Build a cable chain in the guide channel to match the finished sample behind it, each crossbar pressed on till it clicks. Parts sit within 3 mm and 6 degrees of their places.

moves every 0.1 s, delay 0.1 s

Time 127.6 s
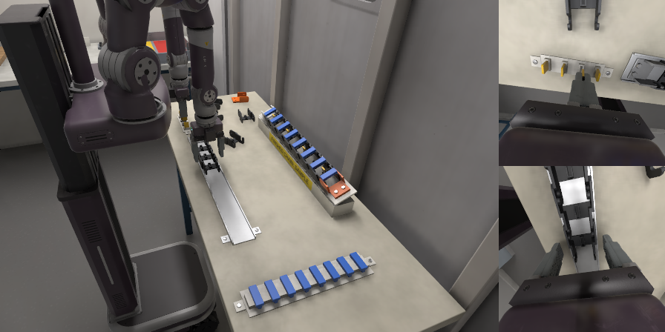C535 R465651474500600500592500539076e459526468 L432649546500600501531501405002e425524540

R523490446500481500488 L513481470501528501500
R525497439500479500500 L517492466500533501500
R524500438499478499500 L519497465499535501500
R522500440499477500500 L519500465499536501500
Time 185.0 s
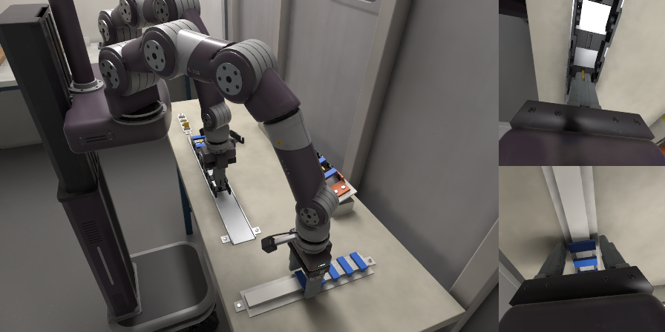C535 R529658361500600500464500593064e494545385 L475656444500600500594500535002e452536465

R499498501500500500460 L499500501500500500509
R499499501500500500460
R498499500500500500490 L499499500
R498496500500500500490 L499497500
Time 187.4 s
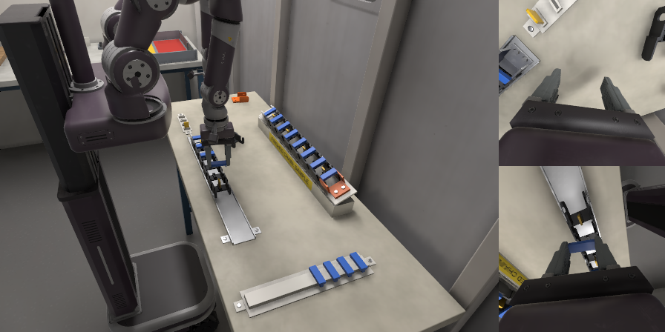C535 R473645457501600499402500479047e479518458 L462647554500600500539500592076e455520548

R485513525502489501500e488514530 L494498567500487500500e484502526
R492514512501495500500 L493500563501487500500e477509535
R497509504 L491504556501488500500
L493507546501490500500
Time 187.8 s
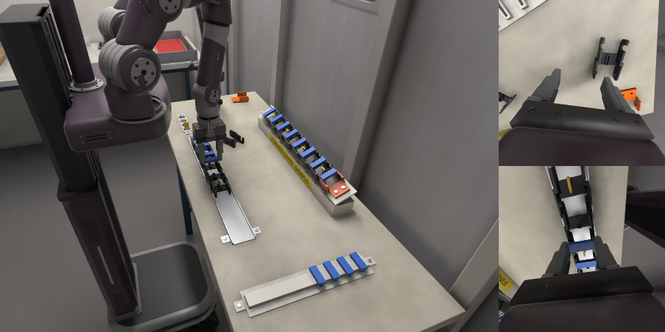C535 R467650467500600499406500465047e474523474 L459647582500600499521501598076e445523565

L495511529501494500500
R499500498 L497512514501497500500
L499507505
L500502501
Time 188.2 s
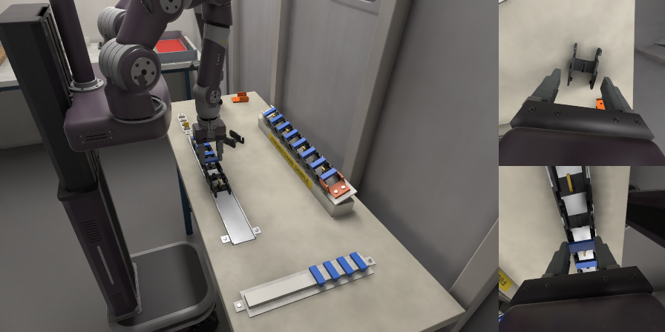C535 R467650467500600500406500465047e474524474 L458652594500600499513501599076e441530573

hold
hold
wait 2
R500500498 L500498498
R500500497 L500498497
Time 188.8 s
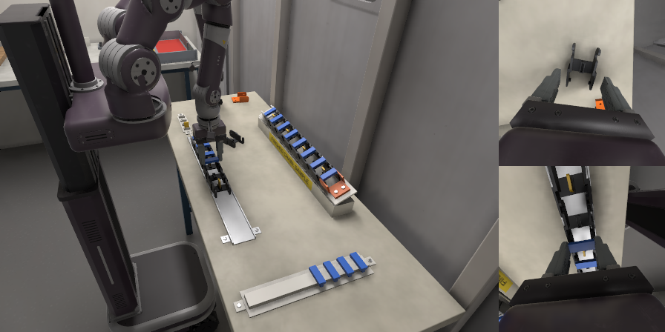C535 R467650467500600500406500465047e474524474 L458653594500600500513500599076e441530573

hold
hold
hold
hold
R499501499 L500501499
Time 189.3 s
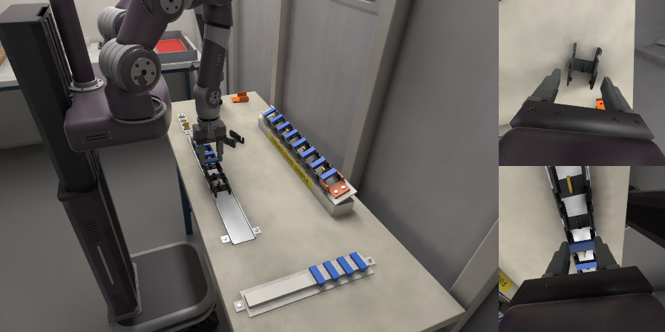C535 R467650467500600500406500465047e474524474 L458652593500600500513500599076e441530573

R499502499500499500500 L500503499
R500501498 L500504499
L500504499
R500501499 L500504499
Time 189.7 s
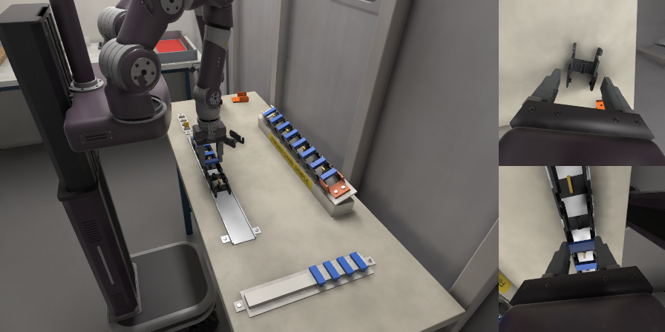C535 R467651466500600500407500464047e475525474 L458654593500600499513500599076e442532573

R499502499 L500504499
R499503498 L499504499
R500503499 L499504499
R500503499 L499504499
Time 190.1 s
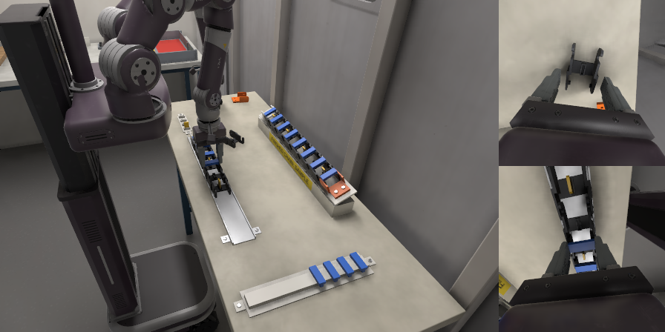C535 R467652466500600500407500464047e475526475 L458657593500600500513500599076e442534574

R500503499 L499503498
R500504499 L500503498
R499503499 L500502498
R499503499 L500501499
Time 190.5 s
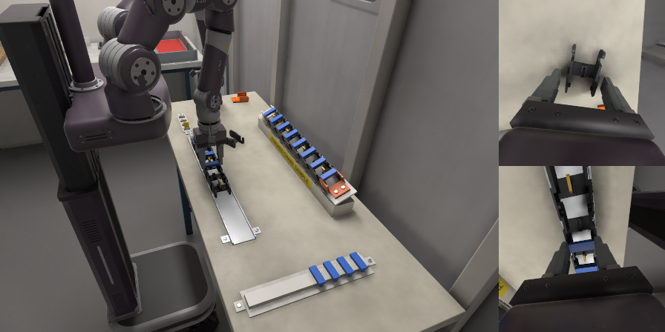C535 R467653466500600500407500464047e476527475 L458659593500600500513500599076e443535574

R499499499 L500498499
hold
hold
hold
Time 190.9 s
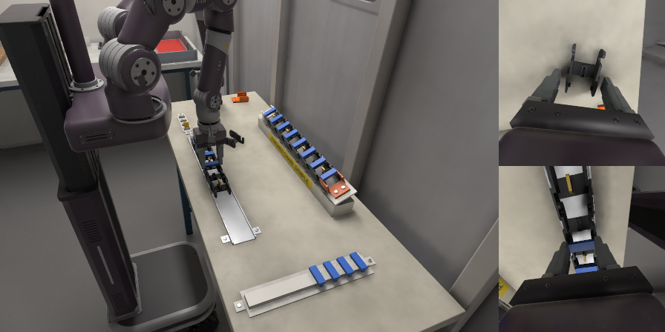C535 R467653466500600500407500464047e475527475 L458658593500600500513500599076e443536574

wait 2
R500500499501500500517 L499500499
L499501499500500500460
L500501499500500500460
L500500499500500500460
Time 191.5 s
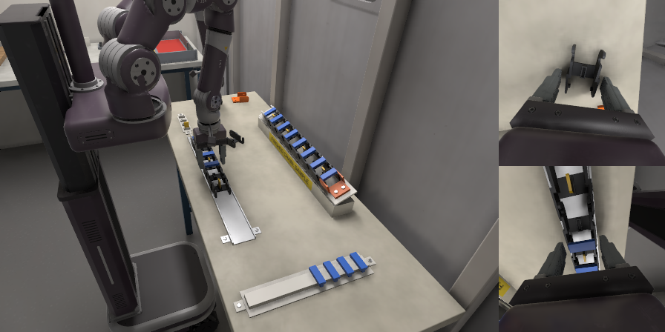C535 R467653466500600500407500464064e476528475 L458659593500600499513501599055e443536574

L500499499500500500490
R499497498 L499497498500500500490
R499489497500501500500 L499488497500500500490
R501481492500503500500 L500476494500498500500
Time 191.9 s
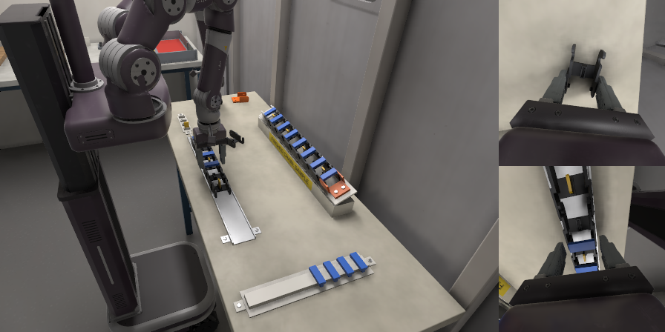C535 R467651466500600500406500465064e475525474 L458657593500600499513501599054e443534574

R506478475500512500500 L503466480500493500500
R511480456500521500500 L505463463500487500500
R515488443500527500500 L508473448500482500500
R517495437499530500500 L510487439499478500500
